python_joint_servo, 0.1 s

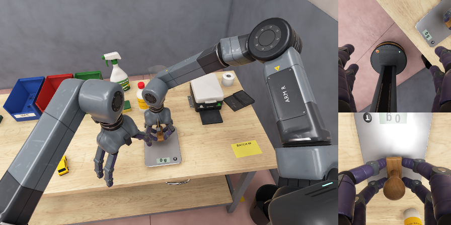R joints -47 139 14 92 -51 52 149, 613 -327 82, 0 0 -100, 70 72 0, 25, tips 22 -23 175, 22 21 175, -22 22 175, -22 -22 175. L joints 94 18 -78 86 -87 103 -21, 529 -82 293, 0 0 -100, 0 -100 0, 151, tips 22 88 176, 22 -88 176, -22 -88 176, -22 88 176. Torso joints 680. Camera 183 89 893, 44 -50 -74, -78 -62 -4
right.servo_j([-0.821, 2.428, 0.248, 1.601, -0.890, 0.910, 2.608])
right.gripper.move(0.025)
right.move_thumb(0.022, -0.023, 0.175)
right.move_index(0.022, 0.021, 0.175)
right.move_middle(-0.022, 0.022, 0.175)
right.move_ring(-0.022, -0.022, 0.175)
left.servo_j([1.639, 0.320, -1.365, 1.508, -1.519, 1.801, -0.369])
left.gripper.move(0.151)
left.move_thumb(0.022, 0.088, 0.176)
left.move_index(0.022, -0.088, 0.176)
left.move_middle(-0.022, -0.088, 0.176)
left.move_ring(-0.022, 0.088, 0.176)
torso.move(0.680)

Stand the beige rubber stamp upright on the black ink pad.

right.servo_j([-0.794, 2.421, 0.244, 1.610, -0.891, 0.928, 2.597])
right.gripper.move(0.010)
right.move_thumb(0.022, -0.012, 0.171)
right.move_index(0.022, 0.006, 0.170)
right.move_middle(-0.022, 0.005, 0.169)
right.move_ring(-0.022, -0.005, 0.169)
left.servo_j([1.639, 0.321, -1.365, 1.511, -1.519, 1.801, -0.368])
